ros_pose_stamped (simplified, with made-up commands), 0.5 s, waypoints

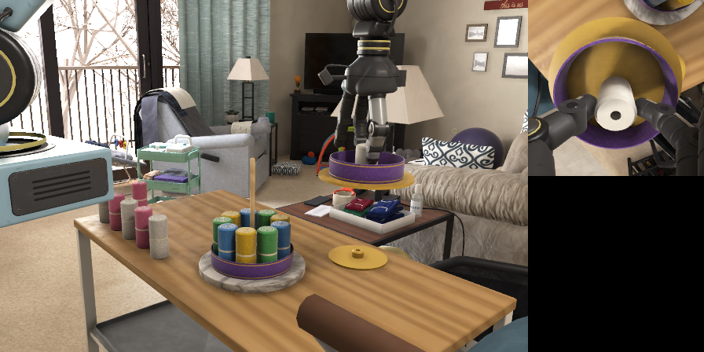R 621 -303 298, 0 0 -100, 71 71 0, 37, tips 0 -32 175, 30 103 173, 0 29 178, -30 100 175. Camera -226 -736 473, 75 61 -24, 64 -77 1
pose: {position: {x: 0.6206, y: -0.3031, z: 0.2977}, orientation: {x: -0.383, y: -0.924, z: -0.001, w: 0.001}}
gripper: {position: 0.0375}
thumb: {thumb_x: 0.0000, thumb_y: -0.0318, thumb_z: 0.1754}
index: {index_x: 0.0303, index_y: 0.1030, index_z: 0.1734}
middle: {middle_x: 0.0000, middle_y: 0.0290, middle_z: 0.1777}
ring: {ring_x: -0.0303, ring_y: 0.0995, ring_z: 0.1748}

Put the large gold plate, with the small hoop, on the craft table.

pose: {position: {x: 0.6550, y: -0.4053, z: 0.1343}, orientation: {x: -0.383, y: -0.924, z: 0.000, w: -0.002}}
gripper: {position: 0.0227}
thumb: {thumb_x: 0.0000, thumb_y: -0.0191, thumb_z: 0.1720}
index: {index_x: 0.0303, index_y: 0.1088, index_z: 0.1692}
middle: {middle_x: 0.0000, middle_y: 0.0080, middle_z: 0.1707}
ring: {ring_x: -0.0303, ring_y: 0.0993, ring_z: 0.1750}
